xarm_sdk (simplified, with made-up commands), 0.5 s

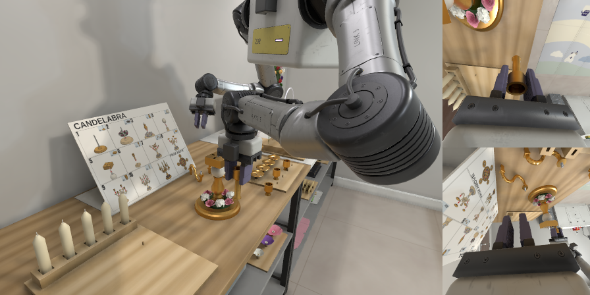R 222 -255 201, 28 49 -82, -86 50 0, 15. L 241 174 183, 0 0 -100, -57 82 0, 30. Base. Camera 484 715 473, -32 -88 -34, -94 33 2
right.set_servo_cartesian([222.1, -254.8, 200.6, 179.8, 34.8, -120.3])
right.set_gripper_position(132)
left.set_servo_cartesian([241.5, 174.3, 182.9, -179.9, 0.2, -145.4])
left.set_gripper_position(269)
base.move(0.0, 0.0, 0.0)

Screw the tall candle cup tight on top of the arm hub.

right.set_servo_cartesian([222.1, -254.9, 200.8, 179.8, 34.8, -120.3])
left.set_servo_cartesian([241.3, 131.9, 246.9, -180.0, 0.2, -145.4])
left.set_gripper_position(200)
